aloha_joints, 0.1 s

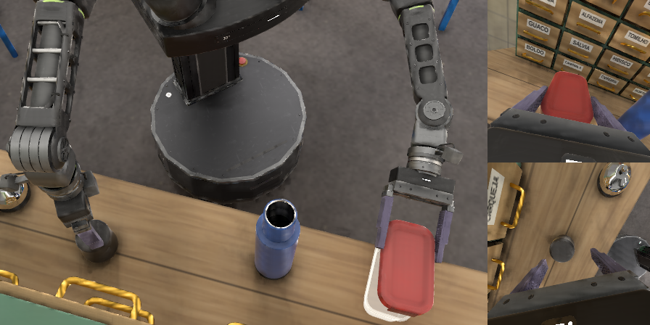R joints 28 33 -8 60 -12 77 -114, 512 -557 111, 0 1 -100, -99 15 0, 100. L joints 8 81 45 41 5 18 -68, 861 -66 103, 69 -67 -29, -66 -74 13, 97. Torso joints 535. Camera 984 -482 1024, -41 23 -88, 49 87 -1
[0.146, 1.413, 0.777, 0.715, 0.087, 0.315, -1.191, 0.88, 0.485, 0.568, -0.140, 1.038, -0.212, 1.344, -1.991, 0.91, 0.535]

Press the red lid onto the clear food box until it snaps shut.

[0.160, 1.435, 0.815, 0.714, 0.089, 0.307, -1.230, 0.82, 0.485, 0.568, -0.140, 1.037, -0.213, 1.345, -1.991, 0.91, 0.535]
